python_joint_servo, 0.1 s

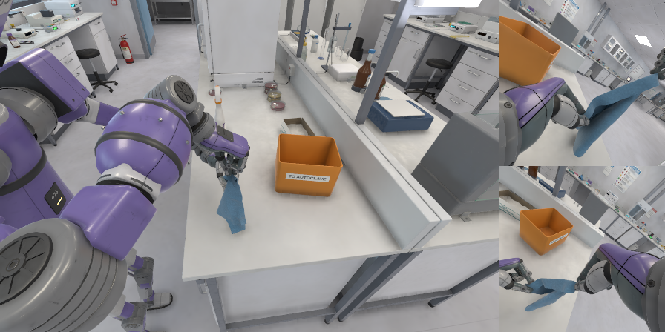R joints 109 28 -83 106 -116 90 -104, 492 -27 291, -1 0 -100, 100 0 -1, 0, tips 15 39 125, 16 52 126, 6 45 63, -11 43 55. L joints 34 44 -38 102 88 -26 36, 484 60 131, -1 -94 -35, -100 1 1, 0, tips 15 -37 126, 17 -51 126, 6 -45 62, -10 -43 55. Torso joints 523. Camera 474 -427 673, 11 73 -68, 99 -13 2
right.servo_j([1.899, 0.495, -1.441, 1.845, -2.026, 1.573, -1.823])
right.gripper.move(0.000)
right.move_thumb(0.015, 0.039, 0.125)
right.move_index(0.016, 0.052, 0.126)
right.move_middle(0.006, 0.045, 0.063)
right.move_ring(-0.011, 0.043, 0.055)
left.servo_j([0.601, 0.769, -0.659, 1.777, 1.540, -0.448, 0.626])
left.gripper.move(0.000)
left.move_thumb(0.015, -0.037, 0.126)
left.move_index(0.017, -0.051, 0.126)
left.move_middle(0.006, -0.045, 0.062)
left.move_ring(-0.010, -0.043, 0.055)
torso.move(0.523)

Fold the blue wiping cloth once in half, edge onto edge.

right.servo_j([1.891, 0.519, -1.442, 1.876, -2.019, 1.578, -1.817])
right.move_thumb(0.017, 0.055, 0.120)
right.move_index(0.019, 0.037, 0.121)
left.servo_j([0.670, 0.865, -0.688, 1.873, 1.339, -0.539, 0.847])
left.move_thumb(0.016, -0.053, 0.120)
left.move_index(0.018, -0.039, 0.121)
left.move_middle(0.006, -0.045, 0.063)
left.move_ring(-0.010, -0.043, 0.056)
